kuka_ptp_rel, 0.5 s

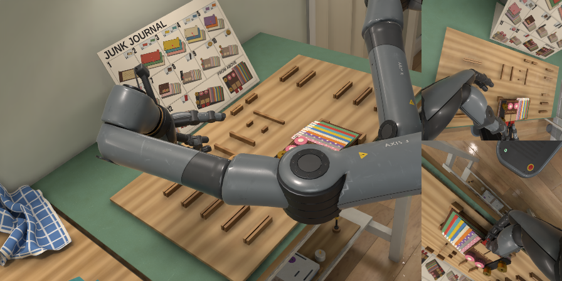R joints 101 12 -96 111 -125 94 132, 392 57 849, 98 -14 -13, -13 0 -99, 0, tips 17 41 123, 24 54 124, 6 53 124, -13 42 57. L joints 69 56 -55 42 -62 101 -140, 612 227 986, -58 -74 -34, -51 1 86, 83, tips 17 3 123, 28 -96 125, 6 -97 125, -13 -40 67. Torso joints 561. Base. Camera 117 865 1581, 49 -63 -61, -84 -52 -14

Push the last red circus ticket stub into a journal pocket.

R: PTP_REL {A1 0.04, A2 0.59, A3 -0.07, A4 -0.25, A5 -0.07, A6 -0.55, A7 -0.66}
R: SET_ring({ring_x -0.1, ring_y 1.0, ring_z -0.8})
L: PTP_REL {A1 0.07, A2 -0.13, A3 -0.06, A4 -0.25, A5 -0.02, A6 0.05, A7 -0.10}
L: GRIP(82.6)
